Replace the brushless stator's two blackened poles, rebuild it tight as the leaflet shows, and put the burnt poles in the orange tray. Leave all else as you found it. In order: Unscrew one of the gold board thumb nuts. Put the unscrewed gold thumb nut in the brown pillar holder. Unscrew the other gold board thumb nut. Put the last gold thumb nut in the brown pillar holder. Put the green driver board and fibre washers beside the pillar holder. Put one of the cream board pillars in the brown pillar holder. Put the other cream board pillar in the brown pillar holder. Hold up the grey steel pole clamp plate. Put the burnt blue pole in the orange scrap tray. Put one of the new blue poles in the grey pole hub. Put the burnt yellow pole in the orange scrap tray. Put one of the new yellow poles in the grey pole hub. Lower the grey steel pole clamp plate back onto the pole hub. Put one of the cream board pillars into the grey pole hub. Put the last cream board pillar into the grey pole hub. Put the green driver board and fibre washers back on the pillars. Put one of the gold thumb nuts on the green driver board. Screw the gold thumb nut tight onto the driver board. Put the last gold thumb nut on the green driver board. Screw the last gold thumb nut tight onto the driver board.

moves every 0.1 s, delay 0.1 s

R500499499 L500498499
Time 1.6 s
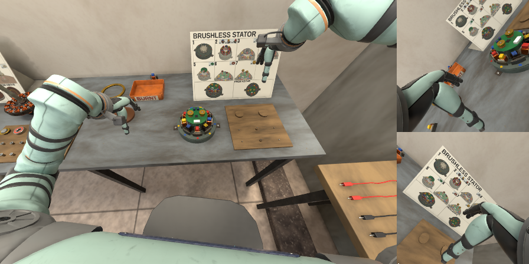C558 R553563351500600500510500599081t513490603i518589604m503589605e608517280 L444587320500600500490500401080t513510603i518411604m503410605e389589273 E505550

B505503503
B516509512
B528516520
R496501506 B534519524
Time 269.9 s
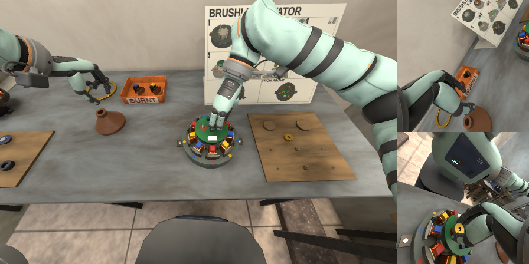C557 R515569303500600500436500423019t512522605i520554605m506554605e591541290 L438556317500600500468500405016t513481604i513441605m506464562e374517247 E503541

R501499499499518500500e512499495
R501499499500533500500
R501499499500546500500t502514496i499494498
R501499499500551500500t503516495i499493498m499493497
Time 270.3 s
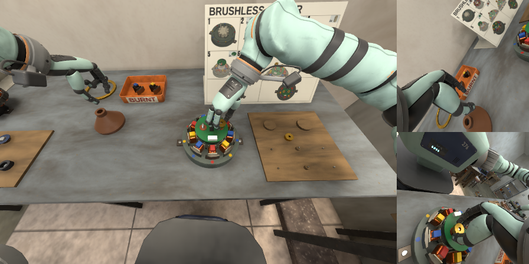C557 R515569303501600500408501461019t512523605i520554605m506554605e600539285 L438556317500600500468500405016t513481604i513441605m506464562e373517247 E503541

R501499499501552500500t503517495i499492498m499492497
R501499499501553501500
R501499499500553501500
R501499498500553501500
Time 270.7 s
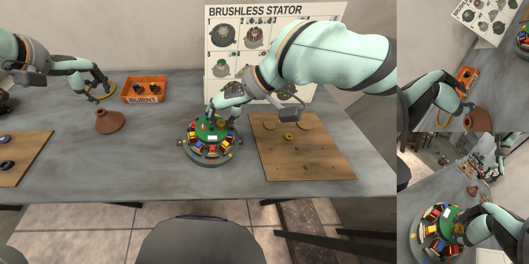C557 R515569303501600500408501539018t512523604i521554605m505555605e608530278 L438556317500600500467500405016t513481604i513441605m506464562e373517247 E503541

R501499498500553501500
R501499498500553500500
R501499498501553500500
R500499499501553500500
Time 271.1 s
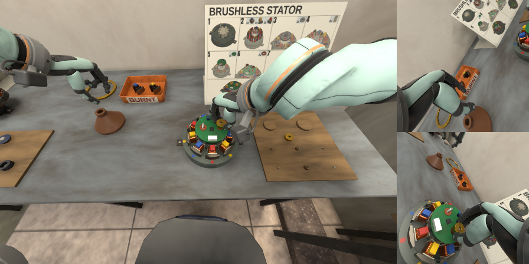C557 R515569303500600499465500594018t512524604i521554605m505555606e598515280 L438556317500600500468500405016t513481604i513441605m506464562e374517247 E503541

R500499499500553499500t503515495i498490497m500491497
R501499499500554499500
R501499498501554498500
R501499497500553498500e431452479
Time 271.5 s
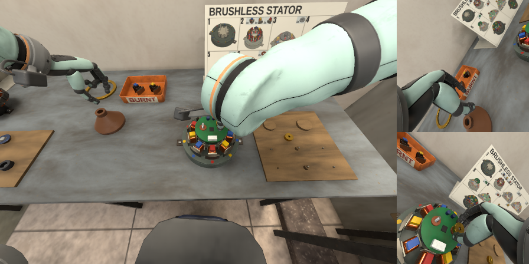C557 R515569303499600500544501590018t513524604i521554605m506555606e574496281 L438556317500600500468500405016t513481604i513441605m506464562e374517247 E503541

R501500497499553498500e420445459
R502499498500553498500e415457451
R501497499502550499500e425480459
R501497500502531500500e456496478
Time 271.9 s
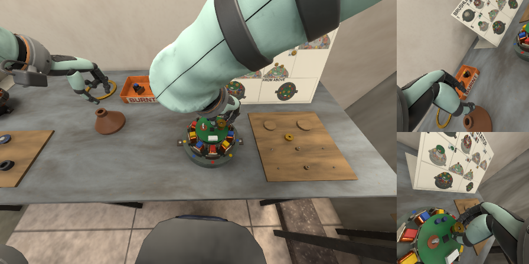C557 R516569303501600499595500532018t514524604i521555606m506554605e541478263 L438556317500600500468500405016t513481604i513441605m506464562e374517248 E503541

R501498500501511500500
hold
Rt501511498i498493498m500494498
Rt501509498i498495498m500496498
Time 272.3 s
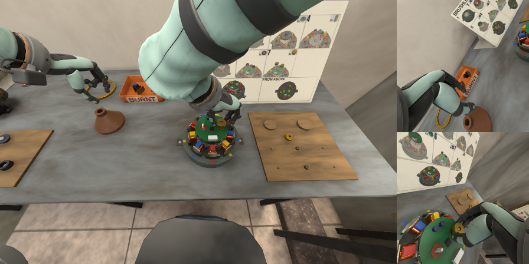C557 R515569303500600500597500523018t513523604i521554605m506554606e537478260 L438556317500600500468500405016t513481604i513441605m506464562e374517247 E503541

R501499498500499500500t500503500i500498500m500499500
Rt500500499i501500500m500501500
R501498499500497500500t500499500i500501500m500501500
R501499499500492500500t500498500i500502500m500502500
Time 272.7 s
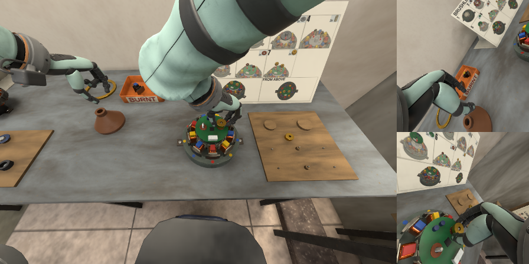C557 R516569303501600500597499526021t513521604i521555606m506555606e538478260 L438556317500600500468500405016t513481604i513441605m506464562e374517247 E503541

R501499499500476500500t500498500i500502500m500502500e524499510
R501498499500459501500t500496500i500506500m500506500
R501499499500452501500t500497500m500506499
R501499498500451500500i499503499m500504499e549505513
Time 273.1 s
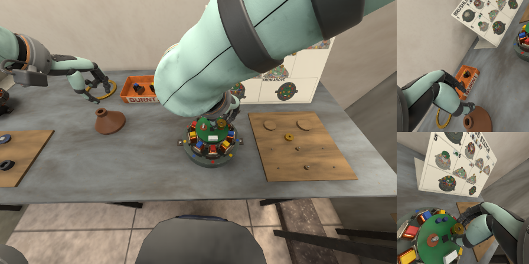C557 R516569303500600500570500571029t513518604i521560606m506560606e551477264 L438556317500600500467500405016t513481604i513441605m506464562e374517248 E503541

R501498499500451500500m500501500
R501499499500451501500i499500500m500499500
R501499499500451501500
R501499499500450501500
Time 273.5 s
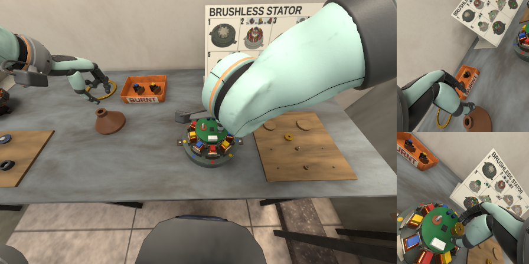C557 R515569303501600500502500600031t513517604i520561605m506561605e577485269 L438556317500600500467500405016t513481604i513441605m506464562e374517248 E503541

R502499499500450501500
R502499499500451501500t500501500
R502499499500452501500
R501499500500452501500
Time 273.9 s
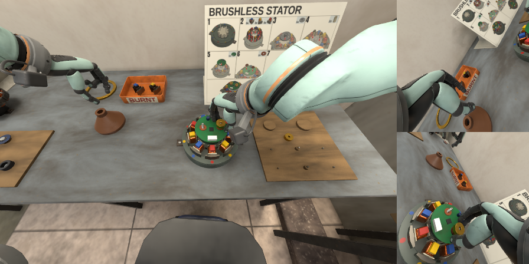C557 R515569303501600500433500574030t513518604i520561606m506561605e599499270 L438556317500600500468500405016t513481604i513441605m506464562e373517247 E503541

R501499500500453501500
R501499500499453501500
R500499500499452500500
R500499500499451501500
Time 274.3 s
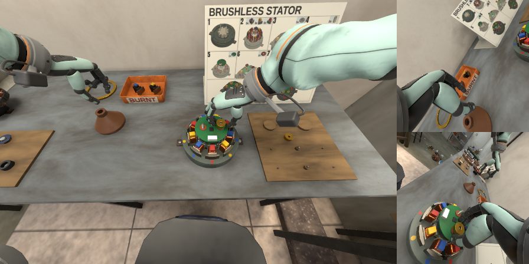C557 R516569303501600501401501511030t513518604i520561606m506561605e605513274 L438556317500600500468500405016t513481604i513441605m506464562e373517247 E503541

R499499499498450501500
R499499498499451500500e477522525
R499499498499460501500
R499498498499472500500
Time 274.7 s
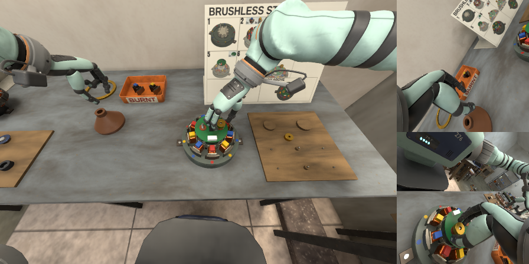C557 R516569303500600501414501449030t513518604i520561606m506561605e599521282 L438556317500600500468500405016t513481604i513441605m506464562e373517247 E503541

R500498498499478500500e483521515
R500498498499479500500e483541517
R500500498499481499500e477567518
R501500500500489500500e480557512
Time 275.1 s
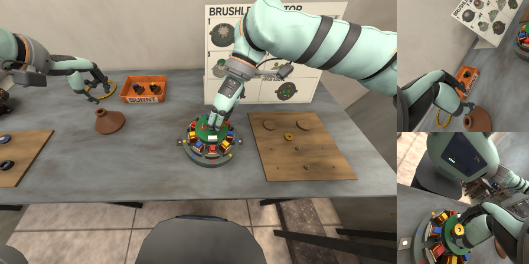C557 R515569303500600500437500423030t513518604i520561606m506561605e592532288 L438556317500600500468500405016t513481604i513441605m506464562e373517247 E503541

hold
hold
hold
hold
